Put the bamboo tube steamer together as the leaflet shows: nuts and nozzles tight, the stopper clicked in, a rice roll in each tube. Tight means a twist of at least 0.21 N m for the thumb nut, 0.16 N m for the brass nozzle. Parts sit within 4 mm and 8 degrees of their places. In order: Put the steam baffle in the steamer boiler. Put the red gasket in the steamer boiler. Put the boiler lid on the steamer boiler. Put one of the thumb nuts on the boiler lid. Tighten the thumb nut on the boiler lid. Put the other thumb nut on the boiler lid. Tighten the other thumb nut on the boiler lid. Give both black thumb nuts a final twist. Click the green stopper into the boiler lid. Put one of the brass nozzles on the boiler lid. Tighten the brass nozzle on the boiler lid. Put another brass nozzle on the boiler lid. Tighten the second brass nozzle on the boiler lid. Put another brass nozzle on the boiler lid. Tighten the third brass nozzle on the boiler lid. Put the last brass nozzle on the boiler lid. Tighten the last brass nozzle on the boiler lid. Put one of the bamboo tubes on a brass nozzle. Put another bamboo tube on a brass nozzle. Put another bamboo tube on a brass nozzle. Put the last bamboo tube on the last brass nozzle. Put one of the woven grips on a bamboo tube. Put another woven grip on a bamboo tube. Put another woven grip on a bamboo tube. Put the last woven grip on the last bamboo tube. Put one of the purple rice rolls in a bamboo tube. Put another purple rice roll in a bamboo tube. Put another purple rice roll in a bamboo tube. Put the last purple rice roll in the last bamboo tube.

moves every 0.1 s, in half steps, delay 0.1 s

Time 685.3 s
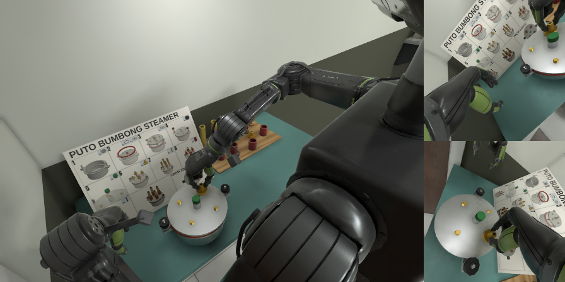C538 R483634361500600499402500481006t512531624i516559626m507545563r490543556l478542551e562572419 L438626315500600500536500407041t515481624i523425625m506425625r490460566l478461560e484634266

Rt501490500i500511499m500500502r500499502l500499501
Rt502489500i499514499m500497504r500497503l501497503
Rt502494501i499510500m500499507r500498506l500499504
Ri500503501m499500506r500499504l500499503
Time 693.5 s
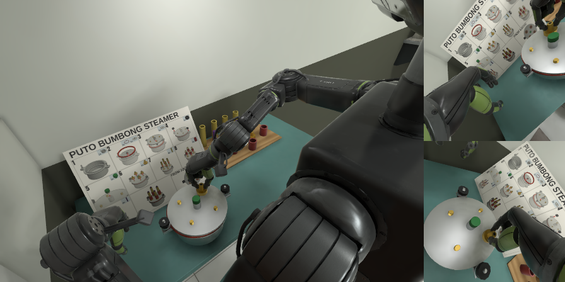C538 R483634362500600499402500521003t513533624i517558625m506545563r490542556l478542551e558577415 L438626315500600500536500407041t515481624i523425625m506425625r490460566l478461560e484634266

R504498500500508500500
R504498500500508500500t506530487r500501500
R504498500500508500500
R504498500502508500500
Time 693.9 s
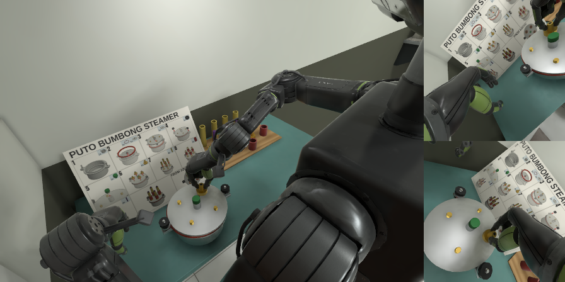C538 R483634361500600499404500527003t512533624i517558625m506545563r490542556l478542551e557578415 L438626315500600500536500407041t515481624i523425625m506425625r490460566l478461560e484634266

R502498500502508500500
R504498502500508500500t508530487
R504498502500506500500
R504498502500504500500
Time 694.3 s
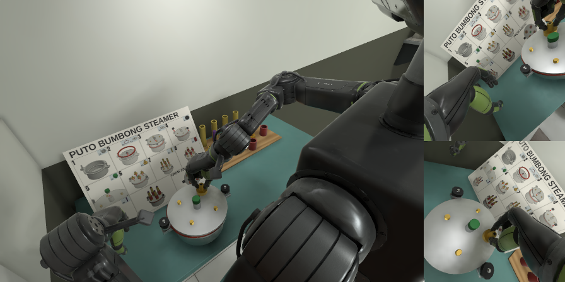C538 R483634362499600499405500532003t512533624i517558625m506545563r490543556l478542551e556578414 L438626315500600500536500407041t515481624i523425625m506425625r490460566l478461560e484634266

R504498500500504500500
hold
R504498500500502500500
R504498500500504500500
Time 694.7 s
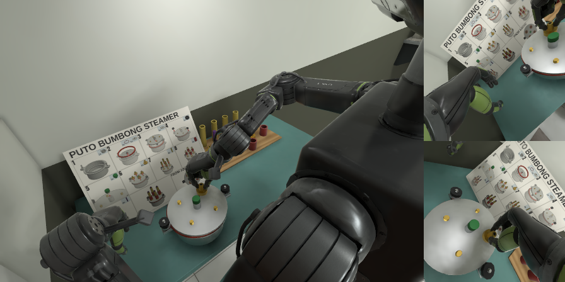C538 R483634362499600499406500534003t513533624i517558625m506545563r490543556l478542551e555578413 L438626315500600500536500407041t515481624i523425625m506425625r490460566l478461560e484634266

Rt509530487
R504498500500502500500
R504498500500502500500
R504498500500502500500
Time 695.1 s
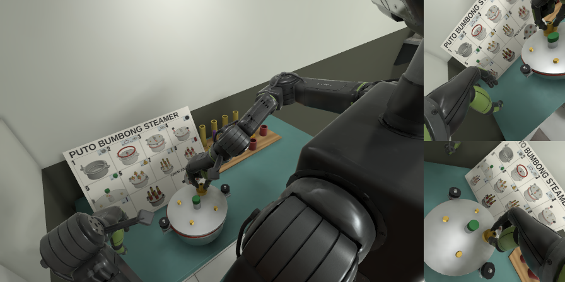C538 R483634362499600499407500536003t513533624i517558625m506545563r490543556l478542551e555578413 L438626315500600500536500407041t515481624i523425625m506425625r490460566l478461560e484634266

R504498500500504500500
hold
R504498500500502500500
R504498500500502500500
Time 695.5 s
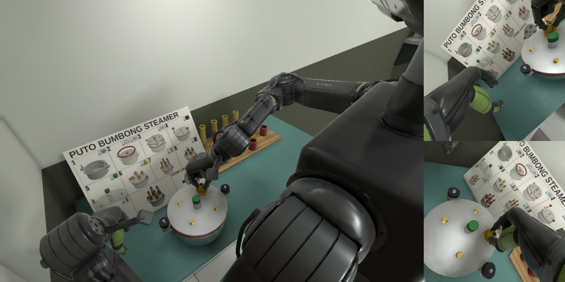C538 R483634362499600499407500538003t514533624i517558625m506545563r490543556l478542551e555579413 L438626315500600500536500407041t515481624i523425625m506425625r490460566l478461560e484634266

R504498500500504500500
hold
R504498500500502500500
R504498500500502500500
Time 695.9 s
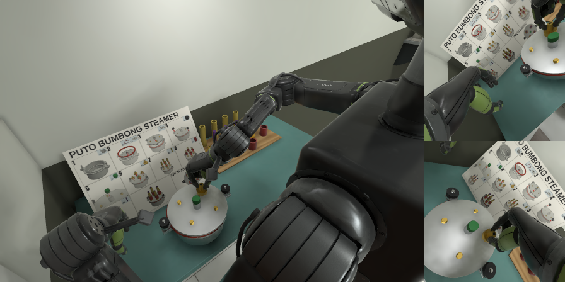C538 R483634362499600499408500540003t514533624i517558625m506545563r490543556l478542551e554579413 L438626315500600500536500407041t515481624i523425625m506425625r490460566l478461560e484634266

R504498500500504500500
R504498500500506500500
R504498500500508500500
R504498500500508500500
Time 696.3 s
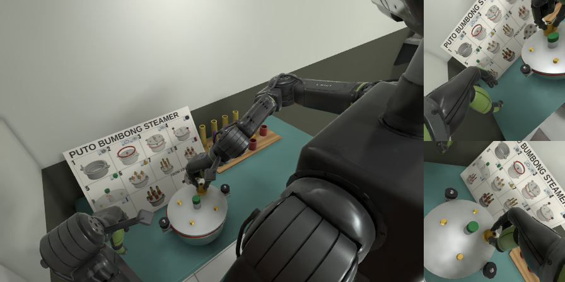C538 R483634362500600499410500543003t514533624i517558625m506545563r490543556l478542551e554579412 L438626315500600500536500407041t515481624i523425625m506425625r490460566l478461560e484634266

R504498500500508500500
R504498500500508500500
R504498500500506500500
R504498498500504500500
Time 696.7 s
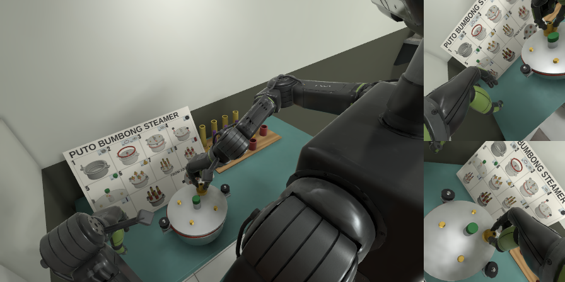C538 R483634362500600499412500548003t514533624i517558625m506545563r490543556l478542551e553580411 L438626315500600500536500407041t515481624i523425625m506425625r490460566l478461560e484634266

Rt509530486
hold
hold
Rt504516495i502484494
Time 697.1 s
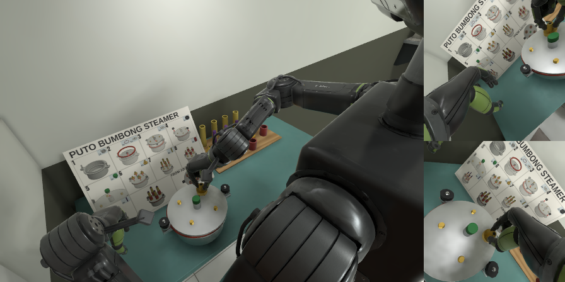C538 R483634362500600499413500549003t515533624i517558625m506545563r490543556l478542551e552580411 L438626315500600500536500407041t515481624i523425625m506425625r490460566l478461560e484634266

Rt499500500i500499500
Rt499498500i500502500
Rt499496500i500503500
R502498500t500490500i500510499m500500502r500499502l500499501
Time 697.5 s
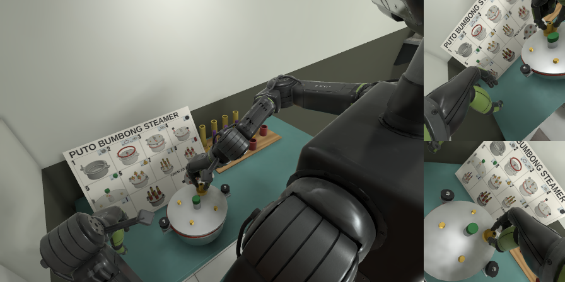C538 R483634362500600499413500549007t514531624i516561626m506545563r490543556l478542551e552580411 L438626315500600500536500407041t515481624i523425625m506425625r490460566l478461560e484634266

Rt500490500i499512499m500499505r500497503l500498505
Rm500500506r500498506l500499504
Rt501497500i499504500m500500506r500499504l501498504
Ri499500500m500500506r500500503l501499504
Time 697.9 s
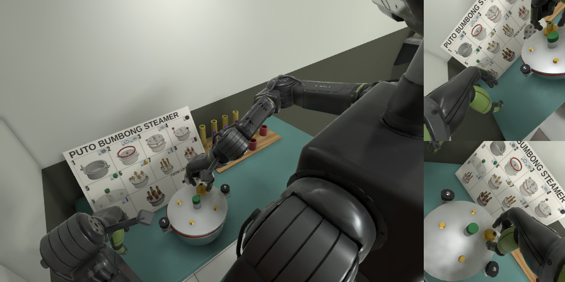C538 R483634361500600499413500549022t514522624i516573625m506544568r490540561l478540555e552580411 L438626315500600500536500407041t515481624i523425625m506425625r490460566l478461560e484634266

Rr500500502l501499504
Rt500501500m500500503r500500502
Rr500500502
Rm500500501r500500502l500500501
Rr500500502
hold
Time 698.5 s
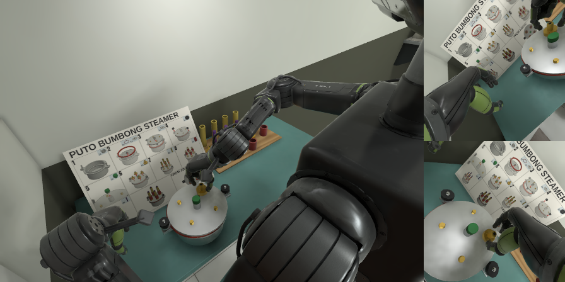C538 R483634362500600499413500549021t515522624i515573625m506544574r490540565l479539559e552580411 L438626315500600500536500407041t515481624i523425625m506425625r490460566l478461560e484634266

hold
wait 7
R504498500500486502500
R502498500500472502500
R502496502500468500500
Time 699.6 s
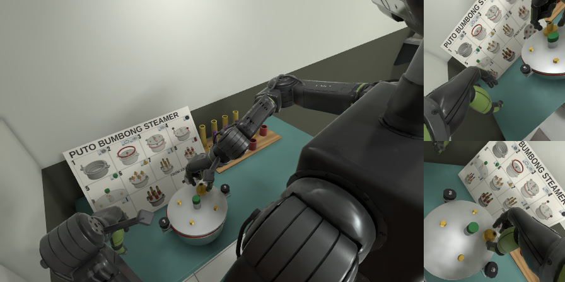C538 R483634362499600499409500542021t515522624i515573625m506544574r490540566l479539559e553580412 L438626315500600500536500407041t515481624i523425625m506425625r490460566l478461560e484634266

R504496500500468500500
R504498500500466500500e519486515
R502498500500466500500
R502498500500468500500
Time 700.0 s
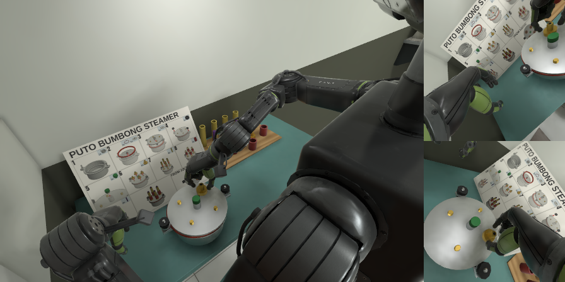C538 R483634362500600500402500519021t515522624i515573625m506544574r490540566l479539559e557578415 L438625315500600500536500407041t515481624i523425625m506425625r490460566l478461560e485633266

R504500500500468500500
R502498500498468502500
R502498500498468502500
R502498500500468500500
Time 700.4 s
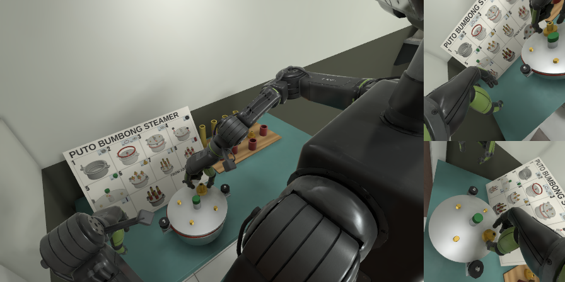C538 R483634362500600499400500495021t515522624i515573625m506544574r490540566l479539559e561576418 L438626315500600500536500407041t515481624i523425625m506425625r490460566l478461560e485633266

R502498502500470500500
R502498500500480500500
hold
hold
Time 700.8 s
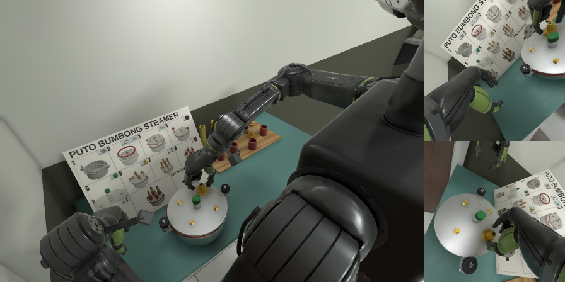C538 R483634362500600499403500477021t515522624i515573625m506544574r490540566l479539559e563574419 L438626315500600500536500407041t515481624i523425625m506425625r490460566l478461560e485633266

hold
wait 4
R506500498t500504500i500496500
R508500498
hold
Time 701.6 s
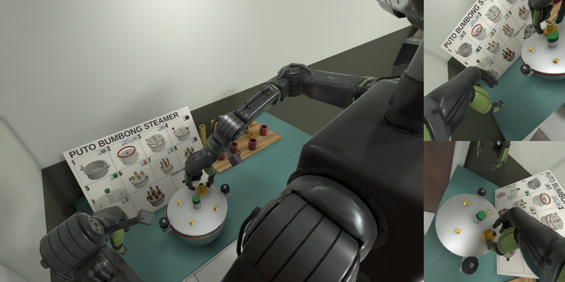C538 R483634361500600499403500477019t515524624i515571625m506544574r490540566l479539559e563574419 L438626315500600500536500407041t515481624i523425625m506425625r490460566l478461560e485633266

Rt500503500i500496500
Rt500503500
Rt500499500i500500501
Rt500506499i501494499m500500499r500500499l500500499
R504498500t500501500i500498500m500500501r500500501l500501500
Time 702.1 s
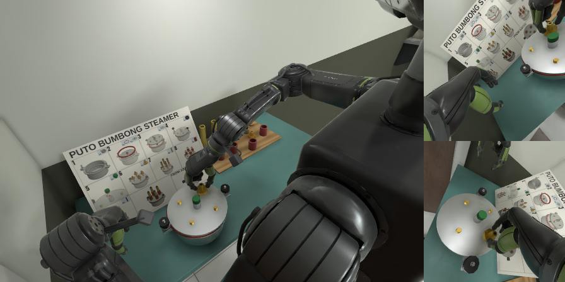C538 R484634361500600499403500477013t515527624i515567625m506544574r490540566l479539559e563574419 L438626315500600500536500407041t515481624i523425625m506425625r490460566l478461560e485633266

Rt500505499i500494498m500500499r499500500
Rt500506501i500497501m500500501r500500501l500500501
Rt500502501
Rt500502501i500503501
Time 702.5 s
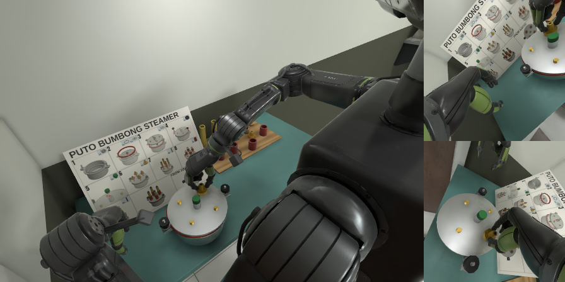C538 R484634361500600499403500477007t515532624i515563625m507544574r490540566l479539559e563574419 L438626315500600500536500407041t515481624i523425625m506425625r490460566l478461560e485633266

Rt500504498i500495498r500500499l500500499
Rt501510496i502489496m500500497r500500497l501500497
hold
Rt501510497i502489497m500500497r500500497l501500497
Rm500500497r500500497l501500497
Rt501511497m500500497r500500497
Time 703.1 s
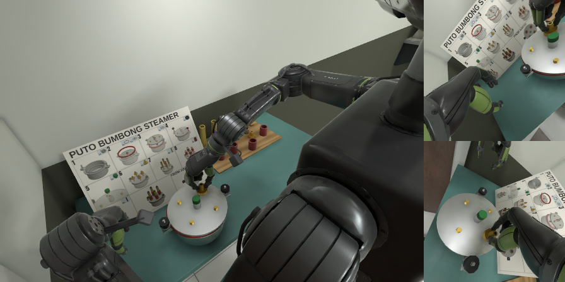C538 R484634361500600499403500477003t516534623i516561625m507544571r490540563l479539556e563574419 L438626315500600500536500407041t515481624i523425625m506425625r490460566l478461560e485633266

Ri501489497m500500497r500500497l500500498
Rt501512496i501488496m500500497r500500497l500500498
Rt501513496i502487496m500500497l500500498
Ri502486495m500500497r500501498l500501498
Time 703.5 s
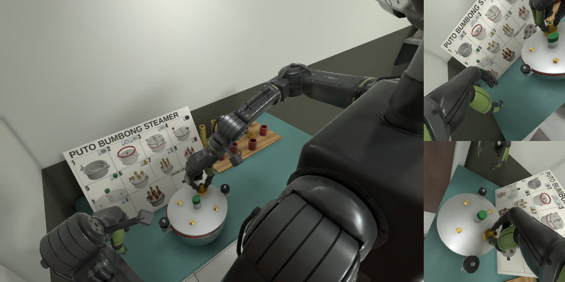C538 R484634361500600499403500477003t516534624i516560625m507544568r491540559l479539554e563574419 L438626315500600500536500407041t515481624i523425625m506425625r490460566l478461560e485633266

Rt501514496m500500497
Rt501515495i502486495m500500497r499501498
Ri502485495m500501498r499501499l500501499
Rm500501498
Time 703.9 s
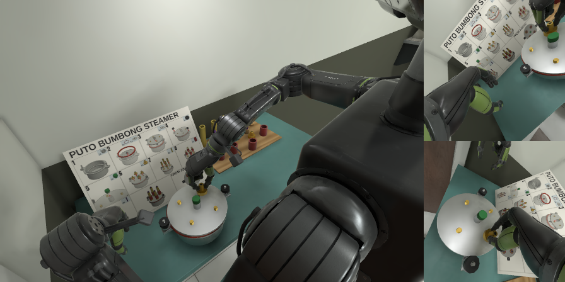C538 R484634361500600499403500477003t515534624i516560625m507544564r490541557l479540552e563574419 L438626315500600500536500407041t515481624i523425625m506425625r490460566l478461560e485633266

Rt501516494i502484494r500502499l500501499
Rt502516494
Rt502517494i503483494
R502496502
Rt502518494i503482493
hold
R502498502t502520493i503481492
Rt502522491i504478491
Rt502524490i504477490
R502496502500506500500
R502496502500514500500e494496498
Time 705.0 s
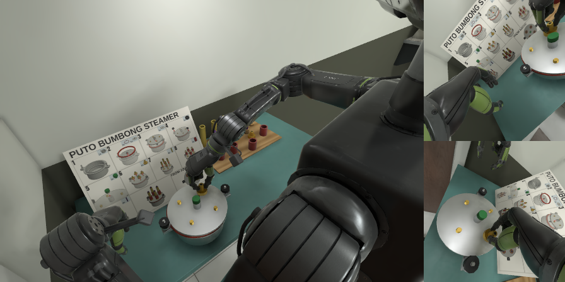C538 R484634362500600499403500477002t516535624i520559625m507545562r490543556l478541551e563574419 L438626315500600500536500407041t515481624i523425625m506425625r490460566l478461560e485633266

R502496500500516500500
R500496502500516502500
R498494500500516502500t504517493i498490495
R502498500500516500500t505514494
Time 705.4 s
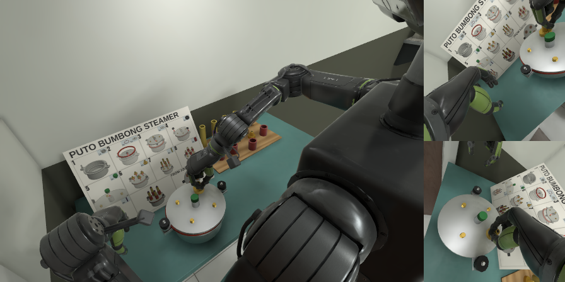C538 R484634362500600499401499489000t512544621i522547621m507545562r490543556l478541551e562574419 L438626315500600500536500407041t515481624i523425625m506425625r490460566l478461560e484634266

R502498500500500500500t503491504i494510505m499499512r500498510l500498509
Rt503499501i494506502m499499511r500498509l501498508
Rt504509497i496496497m500499506r500499504l500499504
Rt504521492i501482491m500500497r500500497l501501498
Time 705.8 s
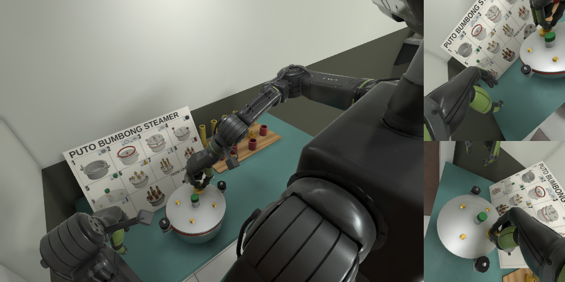C538 R484634361500600499400500490000t514541623i518553624m506544572r490541564l479539558e562575419 L438626315500600500536500407041t515481624i523425625m506425625r490460566l478461560e484634266

Ri503482492m500500497r500500497
Rt504517493m500500497r500500498
R504494504t504513494i501487494m500500499
R504490506t504503498i501496498m500500502r500500502l500500502
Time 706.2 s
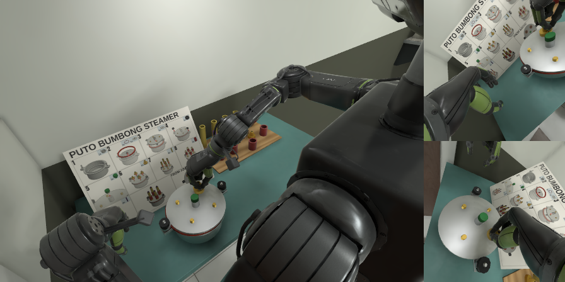C538 R483634361500600499400500490000t513544622i517552624m506544569r490541561l479540555e562575419 L438626315500600500536500407041t515481624i523425625m506425625r490460566l478461560e484634266

R502484508500498500500t503488502i499510502m500500505r500498503
R500480508500496502500t502491502i499509502m500500505r500498503
R496480508502490502500t501485502i498517502m500500502r500500502l500500502
R494484508502480502500t500496501i498513502m500500502
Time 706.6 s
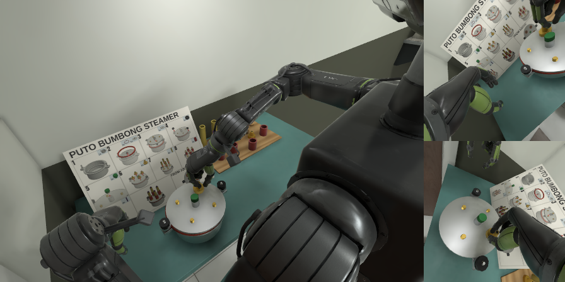C538 R484631361500600498401499487000t515535624i517556624m506544573r490539564l479540557e562574419 L438625315500600500536500407041t515481624i523425625m506425625r490460566l478461560e484634266

R492488510500474500500t500490500i497520501m500500501r500501501
R494490506500472500500t500498500i498506500r500500502l500499501
R496490504500474500500t500491500i500506500r500500501
R498490502500478500500t500496500i500498500 L504496498
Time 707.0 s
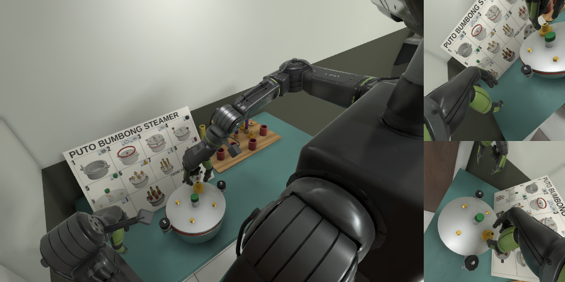C538 R482629363500600499405499469017t515526624i514573625m506544574r490540566l479540559e563570420 L438626315500600500536500407041t515481624i523425625m506425625r490460566l478461560e484634266

R498492504500482500500t500494500i500502500
R498494504500486500500i500501500
R500496502500492502500e500494500
hold
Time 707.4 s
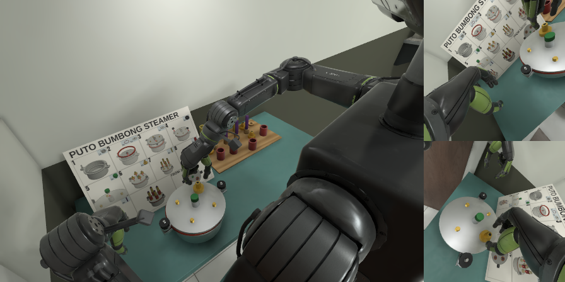C538 R481628364500600499409500457024t515520624i515574625m506544574r490540566l479539559e563569420 L438625315500600500536500407041t515481624i523425625m506425625r490460566l478461560e484634266

hold
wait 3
Rt500499500i500501500
Rt500495501i501507501m500500506
Rt500485502i502517502m499505525
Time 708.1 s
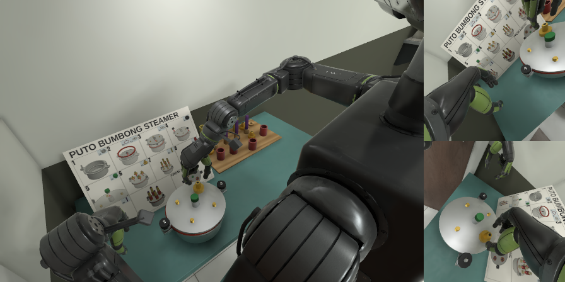C538 R481628364499600499410499457024t515520624i515574626m506544574r490540566l479539559e563568420 L438626315500600500536500407041t515481624i523425625m506425625r490460566l478461560e485633266

Rt500476500i505525500m498529545
Rt501475498i506523498m497552542
Rt501482497i507515497m499552526
Rm503535507
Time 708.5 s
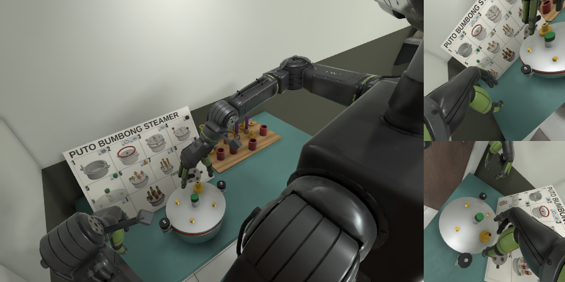C538 R481628364499600499410499457072t515497625i520599626m503568619r490540566l479539559e563568420 L438626315500600500536500407041t515481624i523425625m506425625r490460566l478461560e485633266

Ri502503499m503517500
hold
Rt500508501i500492501m501493499
R504502496500500498500t500511501i500487501m500489499
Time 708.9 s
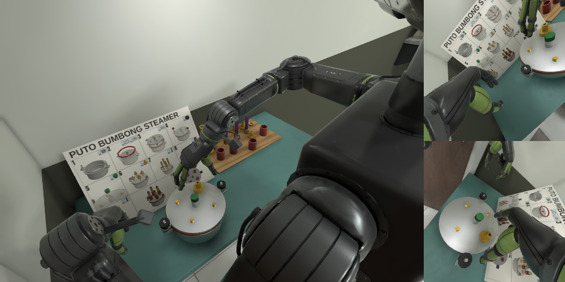C538 R481628364499600499410499457096t515488623i524606624m506605626r490540566l479539559e563568420 L438626315500600500536500407041t515481624i523425625m506425625r490460566l478461560e485633266

R504506494t500515501i500486501m500489500
R504510494t500512500i500489500m500488500
R502514496498498500500t499512500i500489500m500488500
R502514498t499506500i500490500m500489500
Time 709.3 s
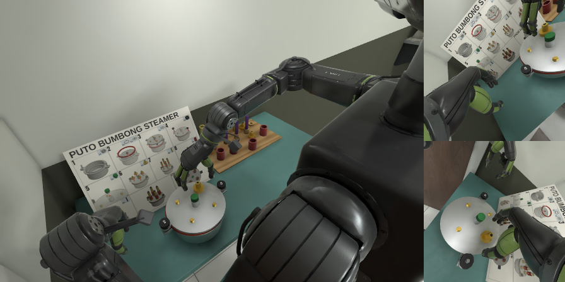C538 R481630363501600499410500457073t516503624i524590626m506592625r490540566l479539559e562569420 L438626315500600500536500407041t515481624i523425625m506425625r490460566l478461560e485633266

R502512500500500500500t500506500i500496500m500495500
R504510500t500504500i500496500m500496500
R504508498t500504500
Rt500501500i500499500
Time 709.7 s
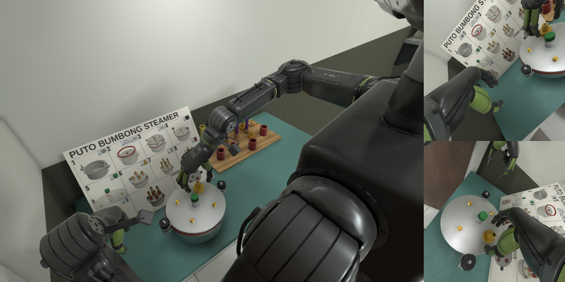C538 R481633363501600499410500457055t515511624i524582626m506581625r490540566l479539559e562571419 L438626315500600500536500407041t515481624i523425625m506425625r490460566l478461560e485633266

Rt500507499i500496499m500496499r500501499l500500499
Rt500501500i500499500m500499500r499500500l500500501
Rl500500501
R502498502r500500501l500500501
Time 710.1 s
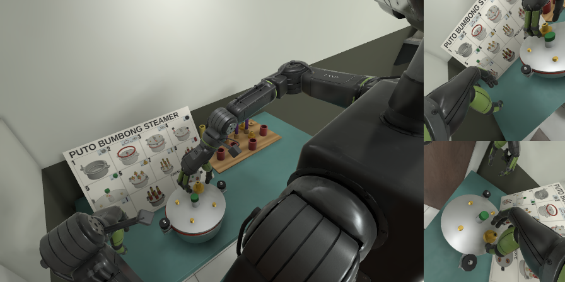C538 R481634363501600499410500457047t515516624i524578625m506578625r490540565l479539559e562572419 L438626315500600500536500407041t515481624i523425625m506425625r490460566l478461560e485633266

R502500502t500499500i500501500m500501500
R500500502
R500502504
R500504504
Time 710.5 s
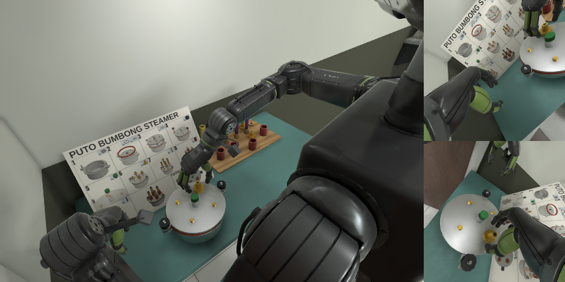C538 R481634363501600499410500457050t515514624i524579625m506579625r490540566l479539560e562572419 L438626315500600500536500407041t515481624i523425625m506425625r490460566l478461560e485633266

R502504504
R502504504500500502500
R502506504
R502506502
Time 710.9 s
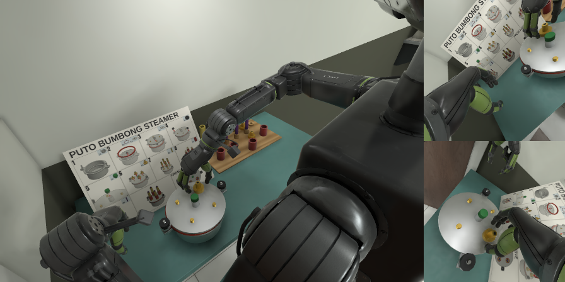C538 R480635364500600499410500457050t515514624i524579625m506579625r490540566l479539560e562573419 L438626315500600500536500407041t515481624i523425625m506425625r490460566l478461560e485633266

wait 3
R504498500
hold
R502500500
R502502500
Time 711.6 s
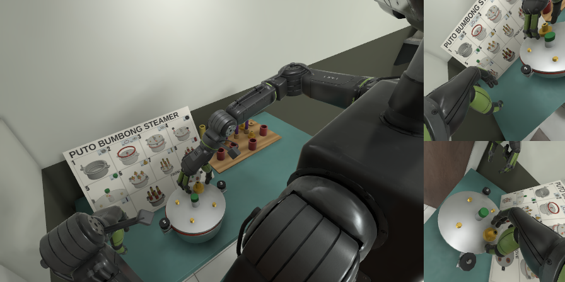C538 R480636364500600499410499457050t515514624i524579625m506579625r490540566l479539560e563573419 L438626315500600500536500407041t515481624i523425625m506425625r490460566l478461560e485633266

hold
hold
R504500500
R504502500
R504502500
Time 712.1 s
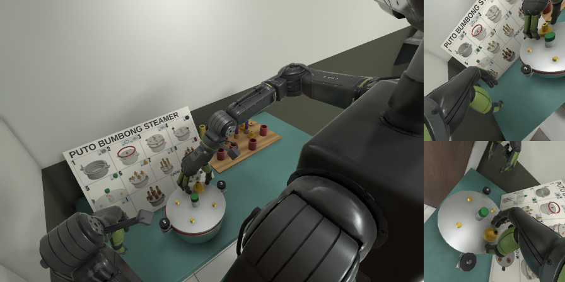C538 R480637364500600499410499457050t515514624i524579625m506579625r490540566l479539560e563574419 L438626315500600500536500407041t515481624i523425625m506425625r490460566l478461560e485633266

R504502500
hold
R502500500
R502500500502500500500
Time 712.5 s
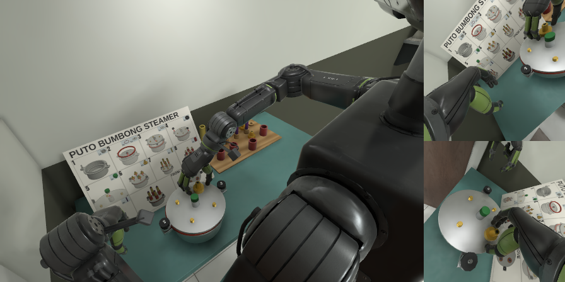C538 R480638364500600499410500457050t515514624i524579625m506579625r490540566l479539560e563575419 L438626315500600500536500407041t515481624i523425625m506425625r490460566l478461560e485633266

R502500498
R502500498
R502502500
R504504500
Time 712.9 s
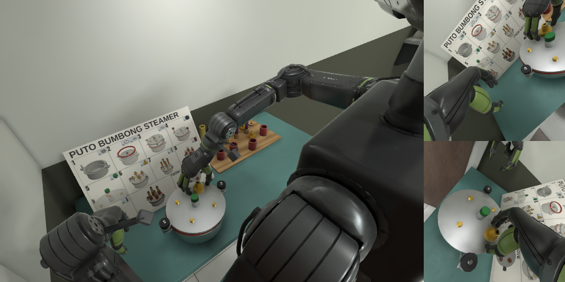C538 R480638364500600499410500457050t515514624i524579625m506579625r490540566l478539560e562575419 L438625315500600500536500407041t515481624i523425625m506425625r490460567l478461560e485633266

R504506500
hold
R504508500t500501500i500499500
R504510500
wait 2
R506508502
R506506502
R508504502t501507500i500497500m500497500r500500499l501500499
R510504500t501514498i500493499m500493499r500500497l501500497
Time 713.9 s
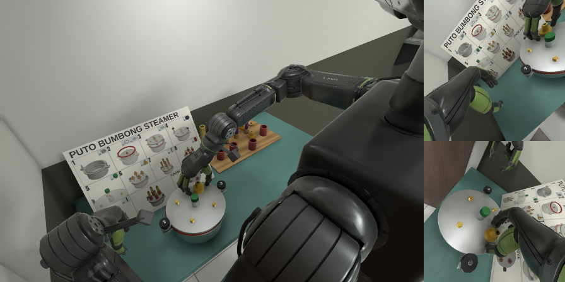C538 R480638364500600499410500457049t515515624i524579625m506579625r490540566l478539560e562575419 L438626315500600500536500407041t515481624i523425625m506425625r490460567l478461560e485633266

Rt501519497i499490499m500491498
Ri499491499m500492498r500500497l501500497
Rt501505500i500496500m500497500r500500497l501501497
Rt500489502i501505501m500505502r500500503l500500503
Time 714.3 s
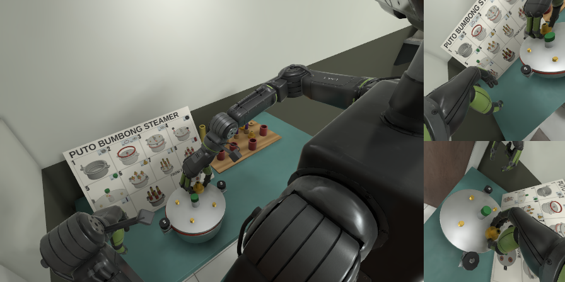C538 R481638364500600499410500457028t514528622i523571624m506571623r490540563l479539557e563575419 L438625315500600500536500407041t515481624i523425625m506425625r490460567l478461560e485633266

Rt501487502
Rt501496501i500497501m500497501
Ri500496500m500496500
Rt500502500i500495500m500495500
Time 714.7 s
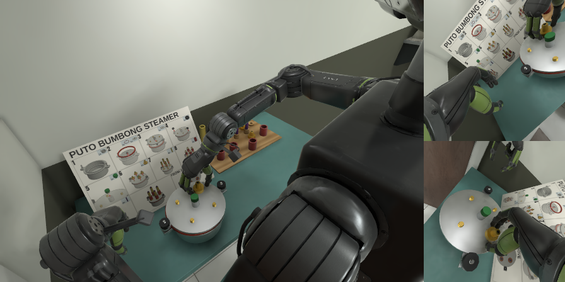C538 R481638364500600499410500457039t515519624i524573626m506572625r490540566l478539560e563575419 L438626315500600500536500407041t515481624i523425625m506425625r490460567l478461560e485633266

Rt500502500i500497500
Rt500507499i500497499m500497499r500500499l500500499
Rt501515497i499494498m500494498r500500497l501500497
Rt502520495i499491498m500491497
